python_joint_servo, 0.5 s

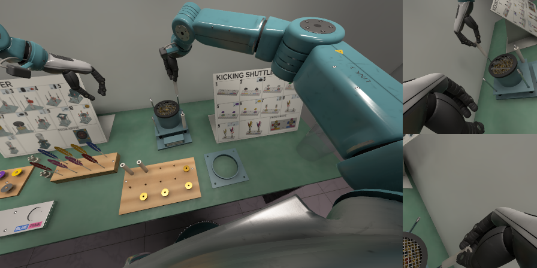R joints 106 19 -94 65 77 -57 34, 684 -85 236, 2 2 -100, 95 30 3, 6, tips 16 35 125, 22 55 126, 4 57 125. L joints 83 29 -44 68 76 -84 -24, 634 189 253, 0 0 -100, -59 80 0, 19, tips 15 -30 125, 21 -64 126, 4 -64 125. Torso joints 267. Base. Head -19 53. Camera 154 -24 534, 57 -20 -80, -33 -95 0
right.servo_j([1.849, 0.340, -1.638, 1.136, 1.342, -0.999, 0.589])
right.gripper.move(0.006)
right.move_thumb(0.016, 0.035, 0.125)
right.move_index(0.022, 0.055, 0.126)
right.move_middle(0.004, 0.057, 0.125)
left.servo_j([1.452, 0.508, -0.767, 1.193, 1.328, -1.474, -0.427])
left.gripper.move(0.019)
left.move_thumb(0.015, -0.030, 0.125)
left.move_index(0.021, -0.064, 0.126)
left.move_middle(0.004, -0.064, 0.125)
torso.move(0.267)
base.move(0.000, 0.000, 0.000)
head.move(-0.331, 0.921)

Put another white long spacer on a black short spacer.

right.servo_j([1.829, 0.342, -1.643, 1.142, 1.323, -0.982, 0.600])
right.gripper.move(0.000)
right.move_thumb(0.016, 0.043, 0.123)
right.move_index(0.021, 0.050, 0.124)
right.move_middle(0.005, 0.055, 0.124)
left.move_index(0.021, -0.065, 0.126)
head.move(-0.329, 0.921)
